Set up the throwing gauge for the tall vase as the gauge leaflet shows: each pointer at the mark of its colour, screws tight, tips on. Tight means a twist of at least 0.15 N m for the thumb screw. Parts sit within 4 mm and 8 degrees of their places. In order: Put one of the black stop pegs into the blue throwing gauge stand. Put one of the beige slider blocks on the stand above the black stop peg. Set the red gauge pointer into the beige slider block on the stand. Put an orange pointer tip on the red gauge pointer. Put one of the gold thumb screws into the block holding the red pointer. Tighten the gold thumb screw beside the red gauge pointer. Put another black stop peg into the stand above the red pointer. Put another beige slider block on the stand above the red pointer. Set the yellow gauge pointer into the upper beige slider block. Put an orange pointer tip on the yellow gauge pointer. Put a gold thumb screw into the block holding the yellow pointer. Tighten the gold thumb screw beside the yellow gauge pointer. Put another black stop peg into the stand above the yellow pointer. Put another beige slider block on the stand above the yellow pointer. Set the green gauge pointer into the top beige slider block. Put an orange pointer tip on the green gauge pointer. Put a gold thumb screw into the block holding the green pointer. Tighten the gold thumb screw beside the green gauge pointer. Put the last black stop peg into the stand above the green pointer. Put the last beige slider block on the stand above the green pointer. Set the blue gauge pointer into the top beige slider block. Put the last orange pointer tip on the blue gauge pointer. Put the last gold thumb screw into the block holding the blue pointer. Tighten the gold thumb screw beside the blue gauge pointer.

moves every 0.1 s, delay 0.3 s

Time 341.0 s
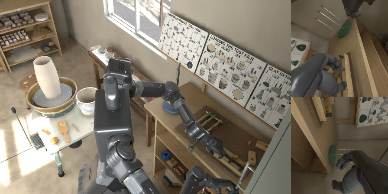C543 R604799397547564439586481547036t515521624i523572626m506572625r490540566l479539559e523752348 L602799461531593518420516557027t515474625i524432625m506433626r490460566l479461560e537749540

L527509499509507500500
L513507501505504500500
hold
L499499502
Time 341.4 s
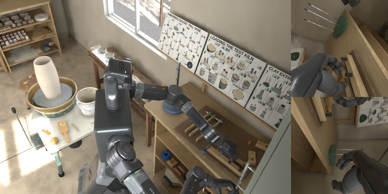C543 R605799396547564439586481546036t515521624i523572626m506572625r490540566l479539559e523752348 L619801459531590530426503567027t515474625i524432625m506433626r490460566l479461560e541744525

L499499501500500499500
hold
hold
L499508500
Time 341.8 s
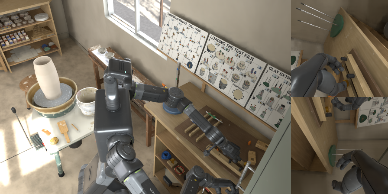C543 R604799396547564439586481547036t515521624i523572626m506572625r490540566l479539559e523752348 L623803459532589533428500570027t515474625i524432625m506433626r490460566l479461560e541744521

L498516499501500500500
L498520499501500499500
L499516500501500498500t500497500i499502500m500504500e496514493
L498510501501500499500t500495500i499505500m500506500e496511496
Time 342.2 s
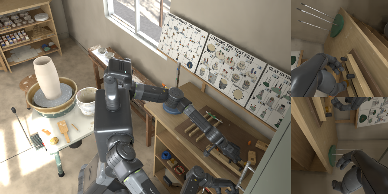C543 R604799396547564439586481547036t515521624i523572626m506572625r490540566l479539559e523752348 L623804459533588533428500570027t515474625i524432625m506433626r490460566l479461560e541745520

L499503501t500495500m500506500
L499499501t500495500i500504500m500506500
L499499501499500500500t500495500i500504500m500506500
L499499501499500501500t500495500i500504500m500506499
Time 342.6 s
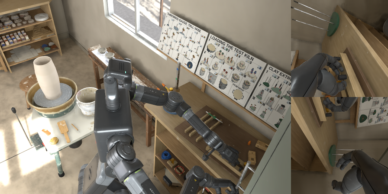C543 R604799396547564439586481547036t515521624i523572626m506572625r490540566l479539559e523752348 L623811459534587535428500570024t515472625i524433625m506435626r490460566l479461560e540750518

Lt500495500i500505500m500506499
Lt500500499i500505500m500501499
L499498501499500500500i500505500
L498495501i500506499
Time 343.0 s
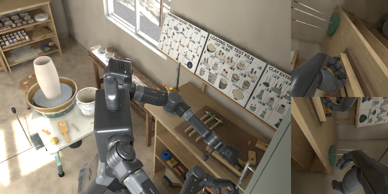C543 R604799396547564439586481547036t515521624i523572626m506572625r490540566l479539559e523752348 L623812458533588534428500570011t515467625i523439625m506443626r490460566l479461560e540750518

L498491502t500497499i500501499
L499483501t501490498i500502499m500504499r500500499l500500499
L499478501t501487497i499503499m500505498r500500497l501500497
L499474500t501490497m500504498
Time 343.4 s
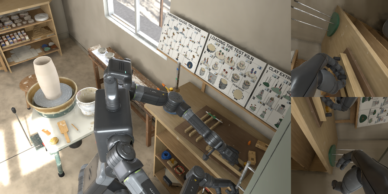C543 R604799396547564439586481547036t515521624i523572626m506572625r490540566l479539559e523752348 L623811458533588534428500570009t515468624i524443626m506444625r490460566l479461560e540750518

L499473501t501490497i499506498m500505497r500500497l501499497
L499481501t501489496i499507497m500506497r500500497l501500497
Ll500500498
Lt501488496r500500497l500500498
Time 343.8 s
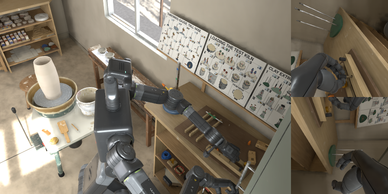C543 R604799396547564439586481547036t515521624i523572626m506572625r490540566l479539559e523752348 L623804459533588534428500570007t516465624i524443626m506444625r490460563l479461557e541746520

Lm499506497l500500498
Lt501487496m499507497r500499497l500499498
R496499503499502498500 L494496503498499501500i498507498
R491501506498504495500 L485490506493497504500r499499498l500499499
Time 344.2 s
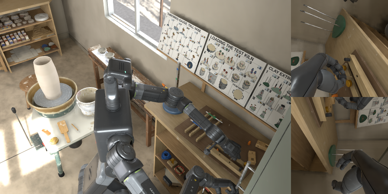C543 R604799396547564439586481547036t515521624i523572626m506572625r490540566l479539559e523752348 L623799459533588534428500570006t516465624i524444625m507444625r491460560l479461554e541744521

R488503510497506492500 L478484511489494505500t501486496r499499499l500499499
R487502511497507491500 L475481515486493506500t501485495i498508497e496496536
R489501509497506493500 L473480515485493506500t502484494m500508496r500499499l500499499e494498536
L473480515485494506500r500499499
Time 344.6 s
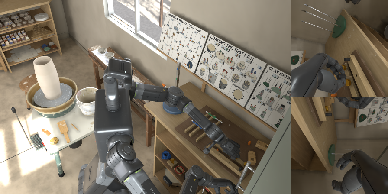C543 R603799397547562437587479544036t515521624i523572626m506572625r490540566l479539559e523754349 L620798459530590531427501568006t516465624i524444625m506445625r490459557l479460552e541744524

R498500501 L472481513485494506500r500499499
L471481512485494506500t501484495
L469482510484494505500
L468483509484494505500
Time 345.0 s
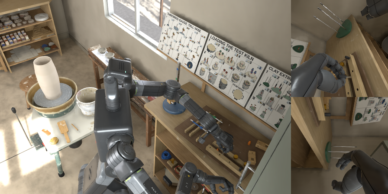C543 R599800400548555432588472539036t515521624i523572626m506572625r490540566l479539559e525759353 L610790464521597514421508560006t516465624i524444625m506445625r490458556l478458551e539744540

L469484508486495504500
R499498501 L473486506488496503500
L480490504491497502500
hold
